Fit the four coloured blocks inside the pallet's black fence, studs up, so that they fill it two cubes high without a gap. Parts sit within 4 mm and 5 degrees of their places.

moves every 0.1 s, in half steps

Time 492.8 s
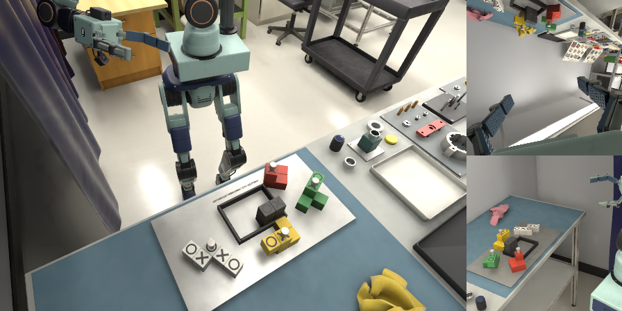C550 R453583399591507460536533587138e429511467

hold
R502502501
R507506499498496504500
R515514496496492509500
R526526492492486516500
R537536491489480524500
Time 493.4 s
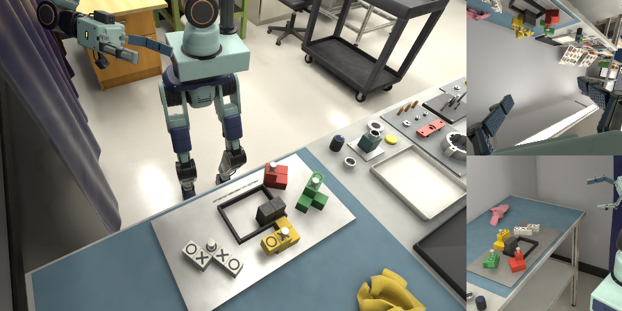C550 R457586398593512465528538588138e429512465

R544544490485474528500e514500469
R551552491480468533500e518500462
R553558490476462537500e521500459
R555564490471456539500e526498459
R558570490465450541500e532500455
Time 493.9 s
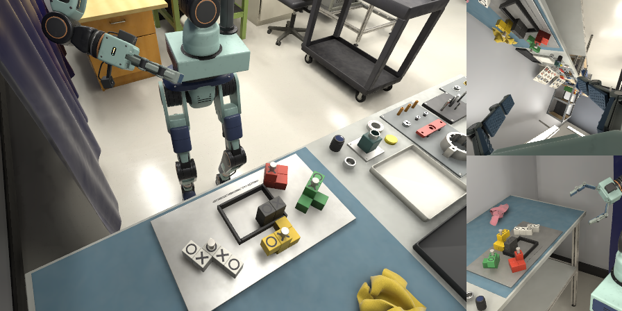C550 R470601396593537492484559579138e434512455

R556570484459446540500e536500455
R555568482455440541500e540498457
R556566475448434540500e546498458
R556562469445430536500e552498460
R557554463445430532500e555500464
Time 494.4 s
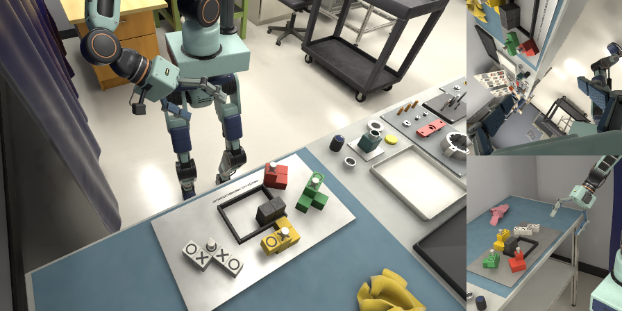C550 R485620390570570517428567520138e445513442

R562546458445428527500e557498467
R568536454445426523500e557498472
R576528451444426520500e559498477
R578520451448430517500e556500484
R581512454452434513500e552500487
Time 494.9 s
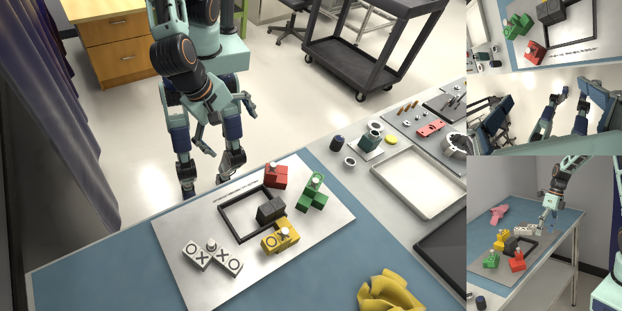C550 R505629377541590514433540437138e460513434

R584506458454438509500e549498490
R580500467459446507500e544498496
R574496473466454506500e538500498
R565494479471462504500e531500499
R551494484478470501500e522498499
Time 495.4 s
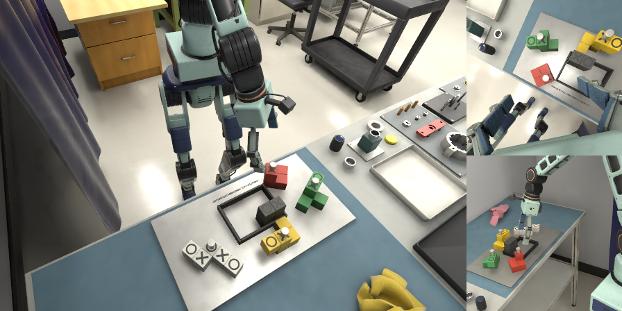C550 R526630368530595499474507404138e471514432

R536494490485478500500
R520498496491488500500
R509500500
hold
hold
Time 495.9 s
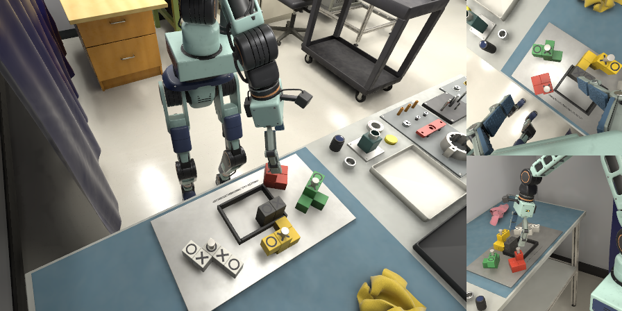C550 R531629367531595495485500401138e474513432

R498500499
hold
hold
R498512499500500500460
R496528500500500500460
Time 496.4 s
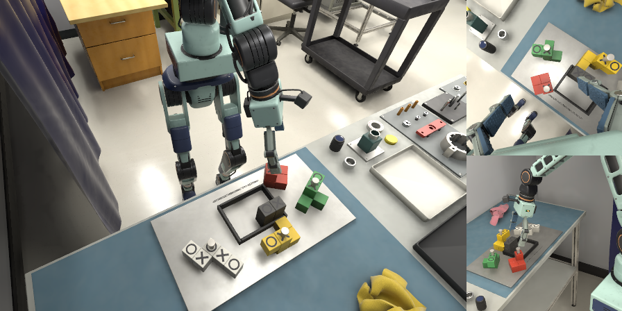C550 R531630366531595495485500401138e474514432

R494542499500500500460
R494548499500500500460
R497544501500500500460
R500532500500500500460
R500522500500502500460
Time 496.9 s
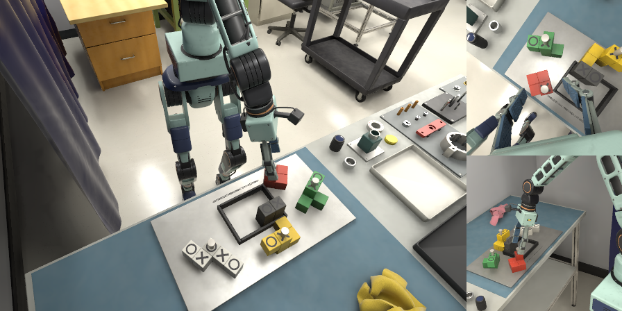C550 R530641366531595495485500401079e473518426

R500518500500502500463
hold
R500502500
hold
R500500500500500500460
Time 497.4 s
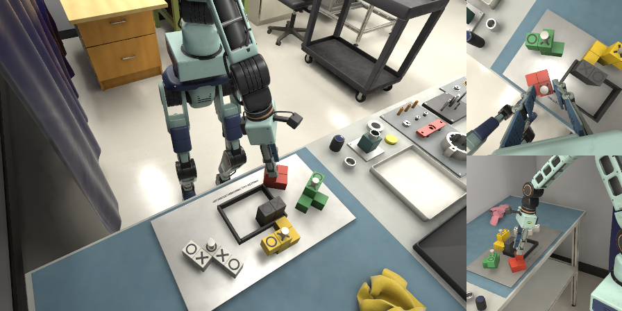C550 R530643366531595495484500401042e474519425

R500500500500500500460
R500500500500500500464
hold
hold
hold
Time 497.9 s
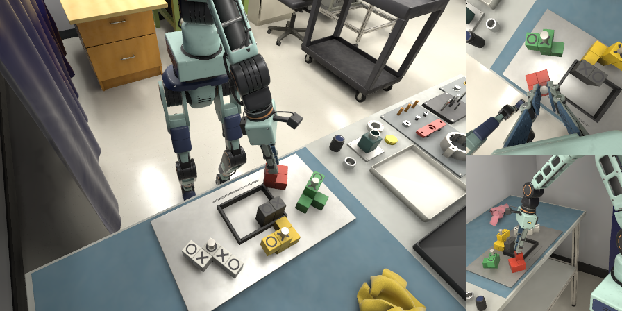C550 R530643366531595495484500401017e474519425

hold
hold
R500482500
R500462500
R499438497
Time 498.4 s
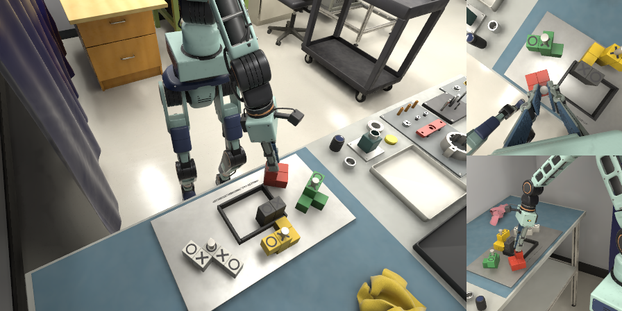C550 R530639366530595495484500401017e474517427

R497424496500502500500
R497430492500518500500
R496446489500536500500
R497468492500550500500
R496482494500560500500
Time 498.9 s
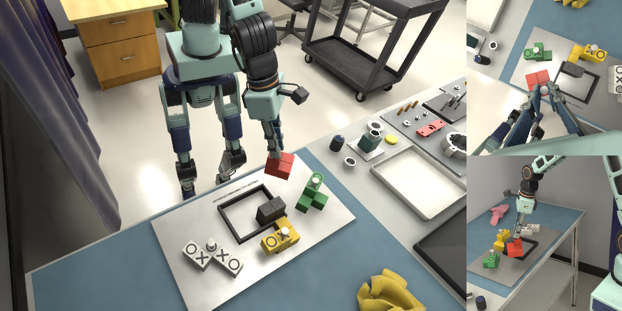C550 R529624364528595488460500408017e476510438

R497490496501562498500
R497490496501564498500
R498490495502564501500
R498490495502564501500
R496490494500564500500
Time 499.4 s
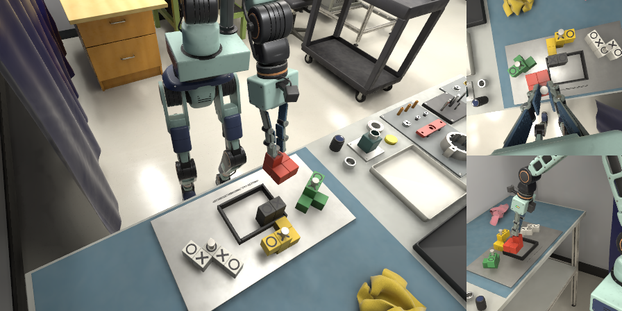C550 R529621363516595474415500447017e485507446

R495492496500564500500
R496494494501566498500
R497496492501564498500
R495496491500564500500
R494496493500564500500
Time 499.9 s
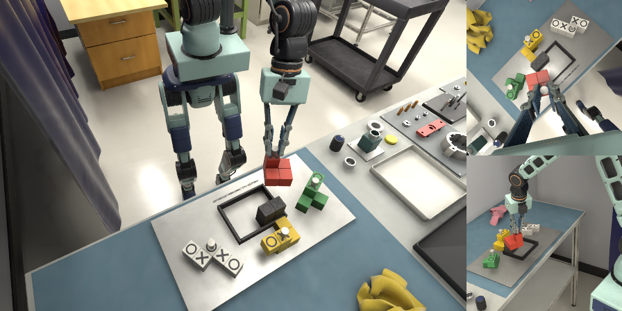C550 R527620361498595470400500505017e495508448

R494498493498564499500
R494498493498564499500
R494498493498564499500
R495500491498562499500
R495500491498560499500
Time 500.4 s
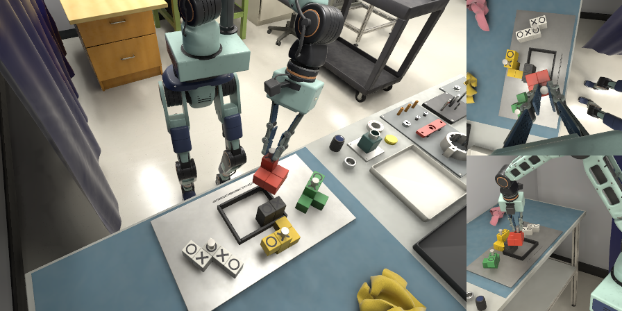C550 R526620359481595476422500562017e505513445

R495502491498554499500
R493502490498544499500
R493504488500532500500
R493510488500518500500
R494516489498506499500
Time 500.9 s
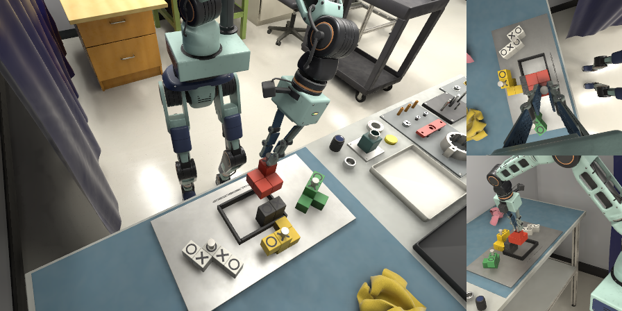C550 R524622356473595484449500586017e511519440

hold
R498500499
hold
hold
R498506499499500502500
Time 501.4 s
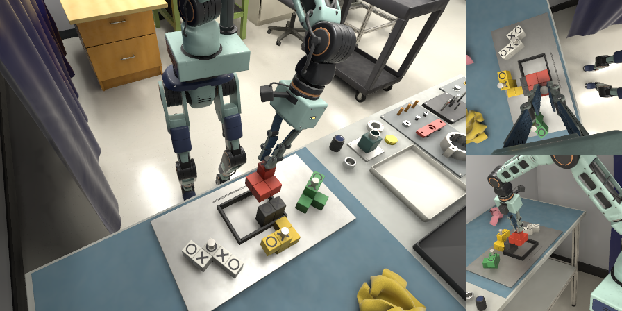C550 R524623355474595484449501586017e512519439

R498512499
R498518499499502502500
R500522500
R500526500
R500528500
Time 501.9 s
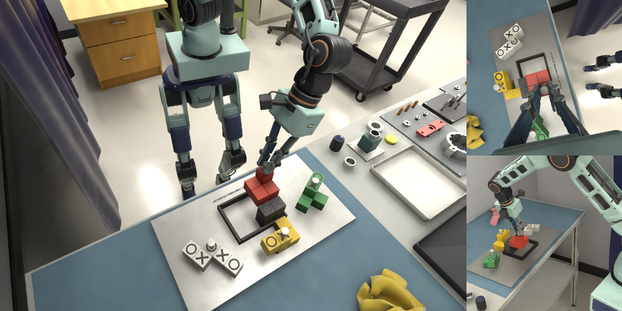C550 R523629355472595484450500587017e514521438

R499528502
R500530500
R501528498
R501526498
R502524501
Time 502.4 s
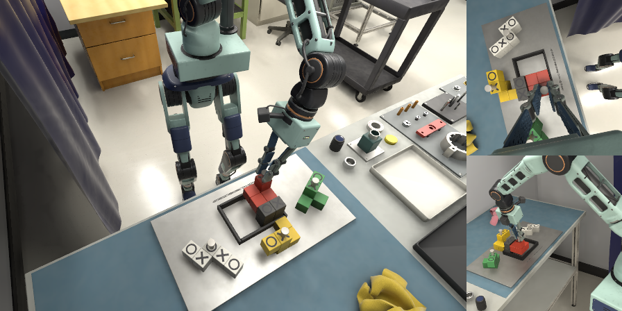C550 R523637354472595484450500587017e516525435

R502518501
R501516503e499506493
R500516504
R501516503
R501512503
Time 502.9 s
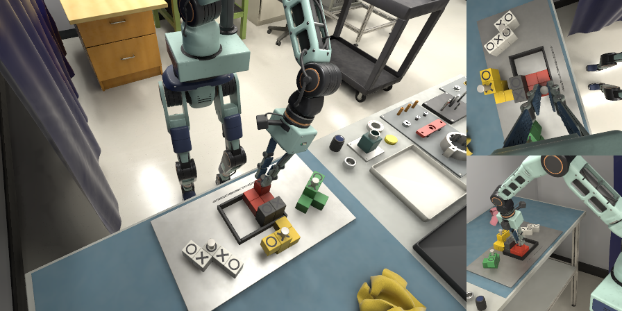C550 R524642355472595483450501587017e517527434

hold
hold
R500498500500500500500
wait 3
R500500500500500500525
hold
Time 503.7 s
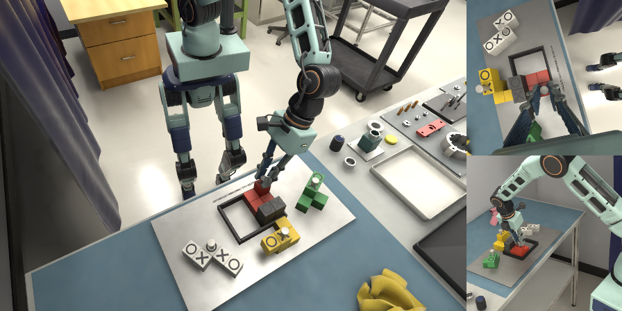C550 R524643354472595483450501587024e517527434

hold
hold
hold
hold
R502484501500498500500
R504468502502492501500
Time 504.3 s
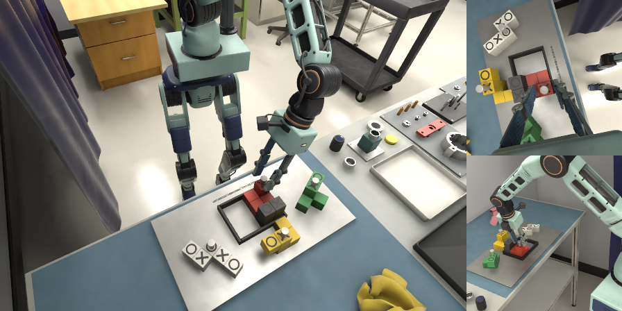C550 R524642354472595483449501586042e517526434

R510458502500476500500
R518458500500460500500
R527464499500448500500
R536472499499440502500
R540480499499438502500
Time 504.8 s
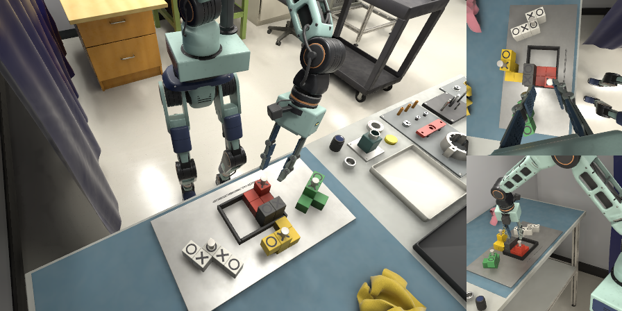C550 R530632355481594473420500560042e511519440

R543486498500438500500
R546490497500436500500
R547494500498438499500
R547498500498438499500
R547500500498436499500
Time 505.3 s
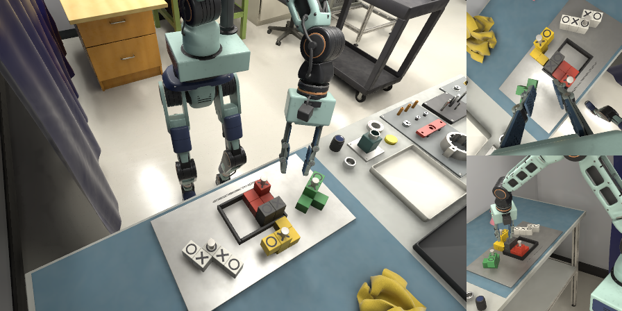C550 R542629354499594466400500504042e504515440

R545502499500438500500
R547502500500438500500
R544506501499448497500
R542508500499458497500
R535510501500474500500
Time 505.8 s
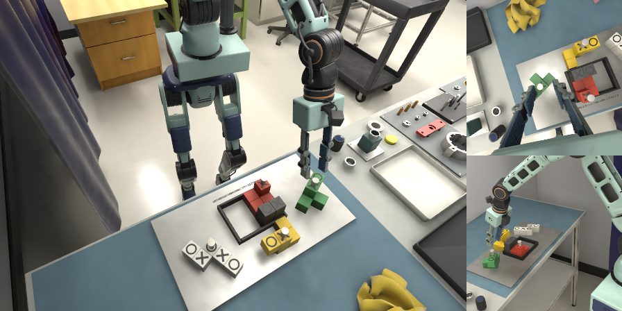C550 R554630354516594469411500453042e498517433

R524514500500488500500
R513510501
hold
R500500500
hold
R500502500
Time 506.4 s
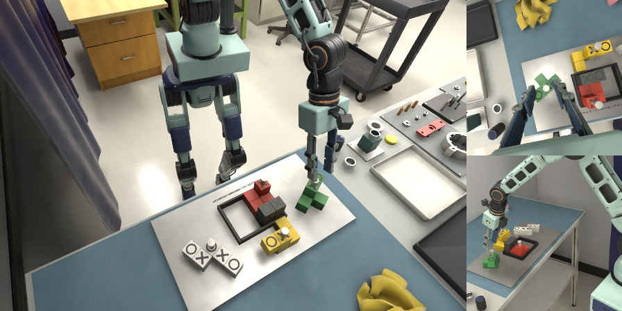C550 R558632355518594470414500449042e499519432

R498516499
R498532499
R498540499
R500538500
R499530502
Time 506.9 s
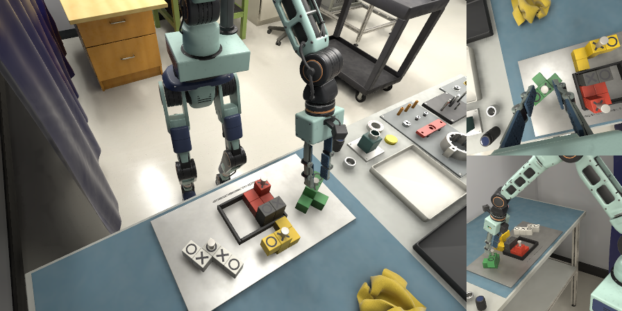C550 R557640354518594470414500449042e501522429

R499522502
R499512502
hold
hold
R500500500500500500460
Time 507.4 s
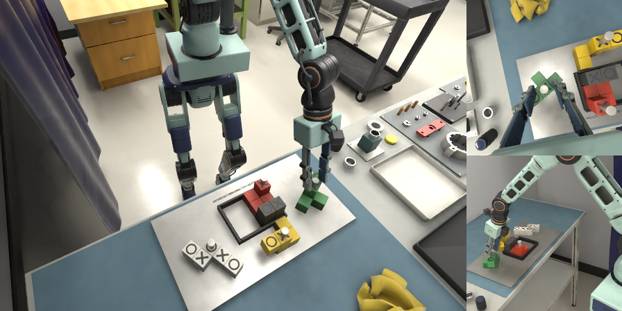C550 R557643355518594470414500449042e502523428

R501500498500500500460
R501500498500500500460
R500500500
hold
hold
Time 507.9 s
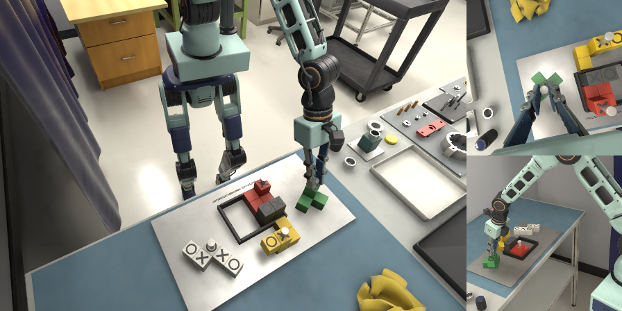C550 R558643354518594470414500449017e502523428

hold
hold
hold
hold
R500484500
R500466500
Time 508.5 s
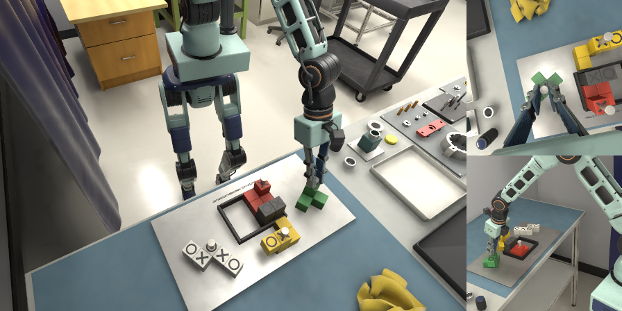C550 R558641354517594470414500449017e502522428

R498442499498502499500
R494426499500506500500
R484410497500512500500
R469406495500518500500
R445418490498522499500
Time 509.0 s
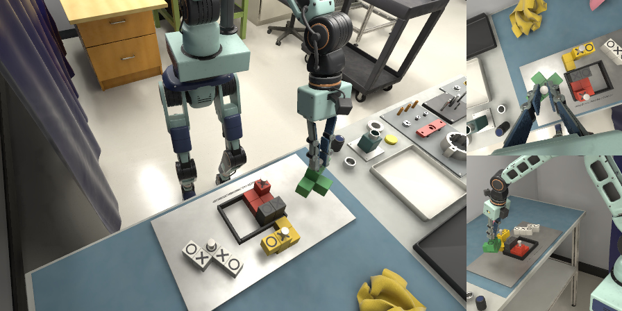C550 R552620354514594468409500458017e497515436

R423436486498524499500
R407462485500524500500
R400482482500524500500
R398496481500524500500
R399502484500524500500
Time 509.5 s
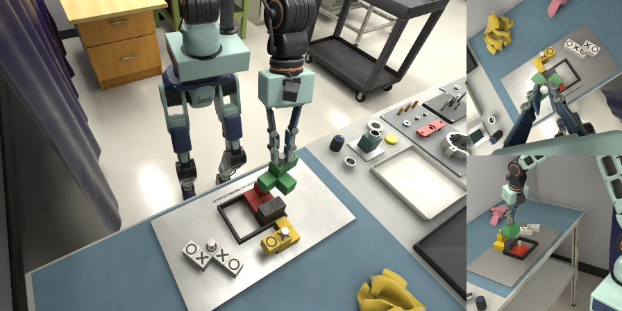C550 R526613349507594465402501480017e488509443

R406510485499522502500
R416520487499518502500
R436530490501512503500
R460536495502506501500
R479532497
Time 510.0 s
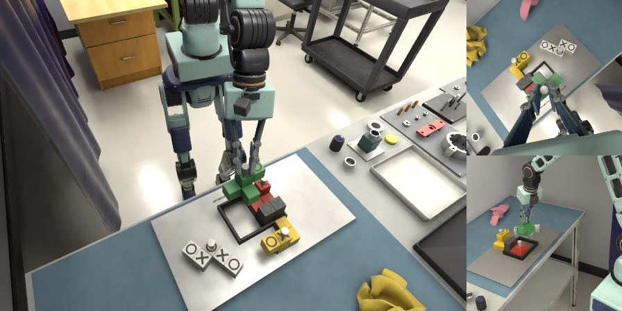C550 R508621346502594466400500492017e484509442

R494522499
R498510499
hold
hold
hold
R501506503498502499500
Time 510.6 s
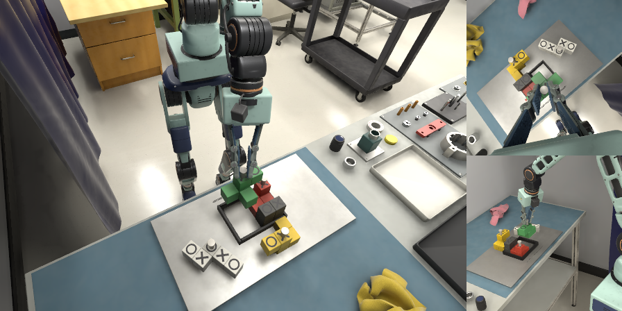C550 R508623346502594465400500492017e485510440

R501514503
R502520501
R502524501
R500528500
R499528502
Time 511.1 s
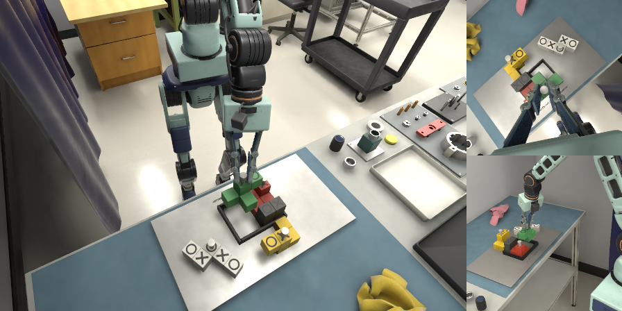C550 R508629346502594465400500493017e486511438

R499528502
R499528502
R502528501
R504526500
R503524499
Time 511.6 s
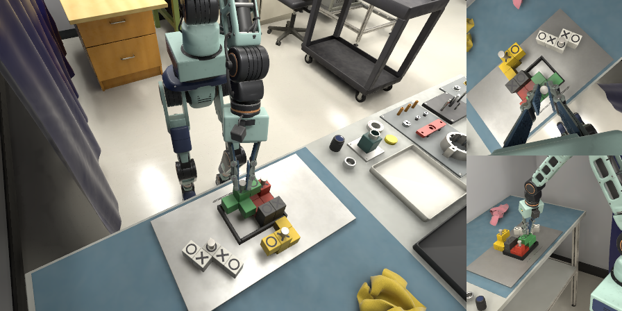C550 R509637346502594465400500493017e488514434

R500520500
R499516502
R500514504
R501514503
R499514502
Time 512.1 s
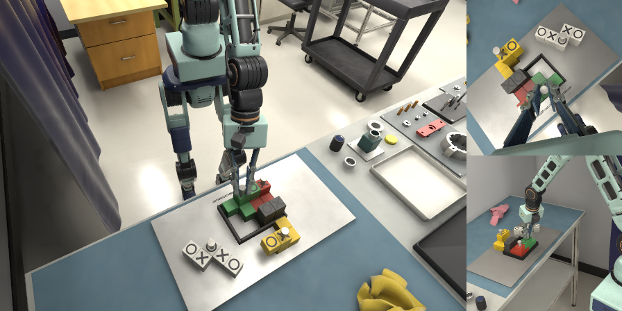C550 R509643346503593464400500493017e489516431

hold
hold
R499504502502500501525
hold
hold
